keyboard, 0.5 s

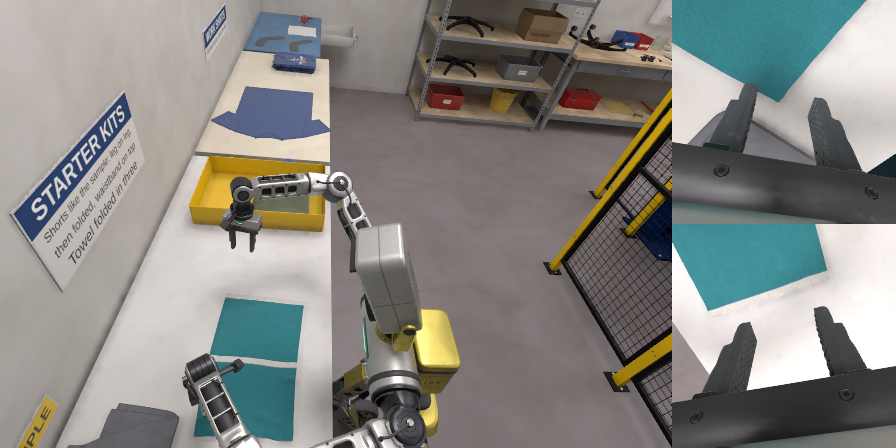R -205 897 814, -2 99 -15, -99 0 16, 50. L -219 1070 388, 0 100 0, 43 0 -91, 44. Base. Camera 2010, 7 68 73, 99 -11 0

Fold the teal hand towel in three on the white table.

L> a17 f35 s2 e15
